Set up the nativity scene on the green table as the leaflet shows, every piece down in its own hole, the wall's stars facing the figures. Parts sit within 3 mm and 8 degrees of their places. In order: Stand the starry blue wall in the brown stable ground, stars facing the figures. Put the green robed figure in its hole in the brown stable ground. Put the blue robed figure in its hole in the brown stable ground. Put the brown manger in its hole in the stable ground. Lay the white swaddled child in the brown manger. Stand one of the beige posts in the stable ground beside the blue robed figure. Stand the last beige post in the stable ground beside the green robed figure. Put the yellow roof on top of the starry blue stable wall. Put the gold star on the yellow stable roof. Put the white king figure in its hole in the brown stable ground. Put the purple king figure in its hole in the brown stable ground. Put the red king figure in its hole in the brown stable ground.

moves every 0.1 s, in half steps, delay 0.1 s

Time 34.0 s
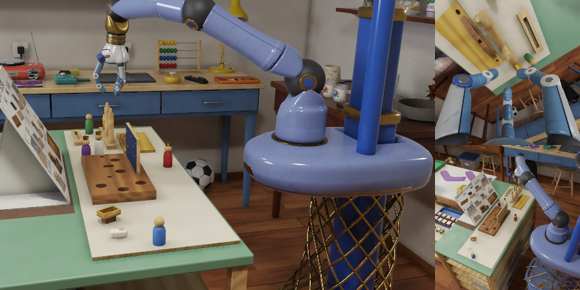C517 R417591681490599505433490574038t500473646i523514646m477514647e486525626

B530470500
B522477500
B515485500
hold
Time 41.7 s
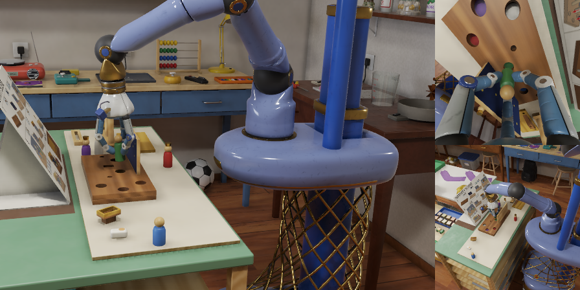C517 R441611583507600502426504567018t500482645i514508645m486508645e508511575

R502516502500500500500
hold
R500500500
hold
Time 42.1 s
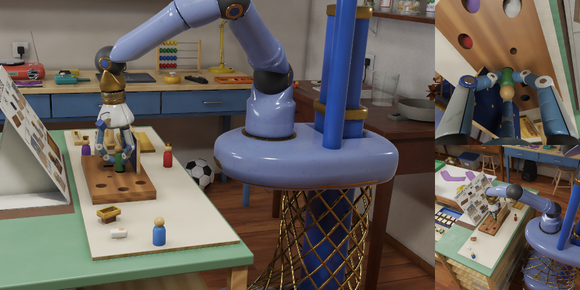C517 R441616583507600502426504568018t500482645i514508645m486508645e506513574

hold
R500500502
R502502504
R502506504
R502508502
R500510500
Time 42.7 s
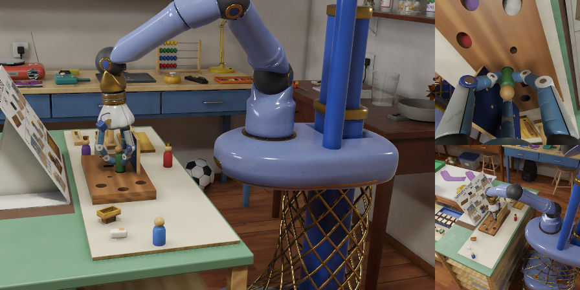C517 R441617583507600502426504568018t500482645i514508645m486508645e506513574

R500510500i484490491m516488490
R500512500
R502516502
R502518500
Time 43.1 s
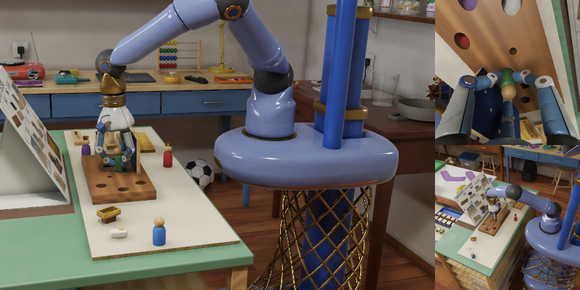C517 R441619583507600502426504568018t500483645i515509645m487508644e505514574

R500500500i482489490
hold
R502498502
hold
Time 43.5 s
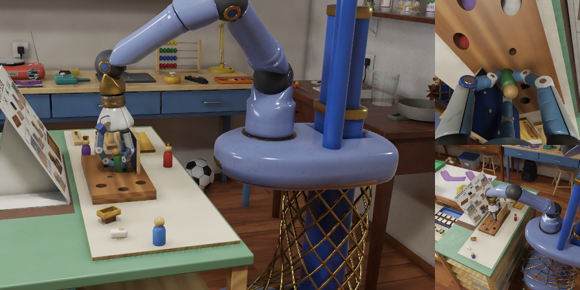C517 R441619583507600502426504567018t500482645i515509646m487507644e505514574

hold
hold
hold
R502500500499500506500
R504502500501500512500m516490491
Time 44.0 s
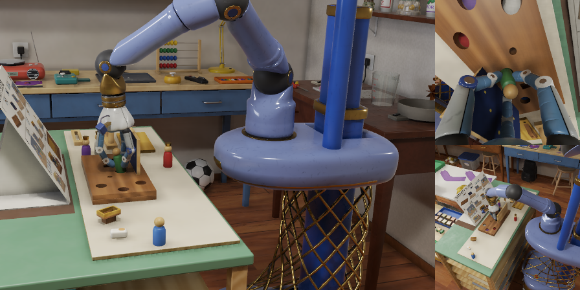C517 R441619583507600502426503568018t500482645i515509646m487507644e505514574

R504504500501500512500
R502508500
R500514500
R500516500i482487488m515490491
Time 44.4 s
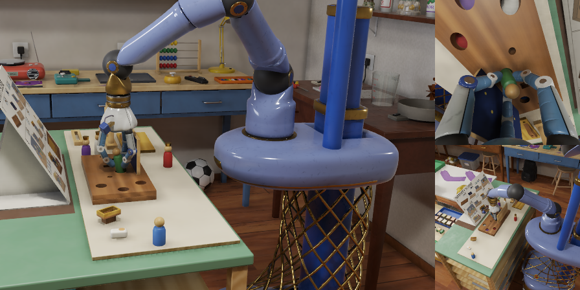C517 R441619583500600502426499568018t500482645i516509646m487507644e508512574

R502516500
hold
hold
Rm512490493
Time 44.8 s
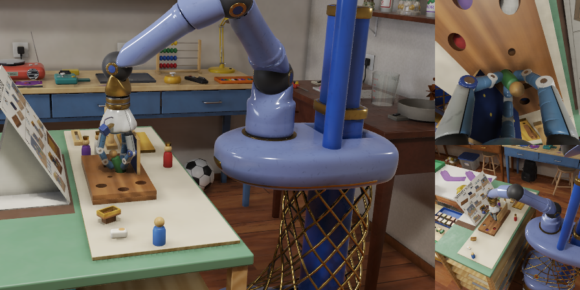C517 R441620583500600502426499568018t500483645i517510647m489508644e508513573

R504510500494500516500
R508512501488500537500
R510514503490500535500
R504512502498500518500t501514494i479485486
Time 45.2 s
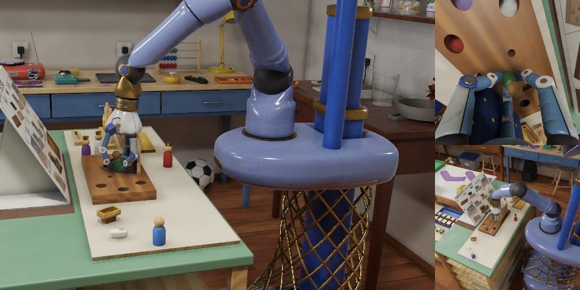C517 R441621583485599497427491568018t500482645i516510646m487507644e511508576

R498512500
R498514500t501514493i481486488m514492492
R498516500
Rt500514494i481488490m516491491
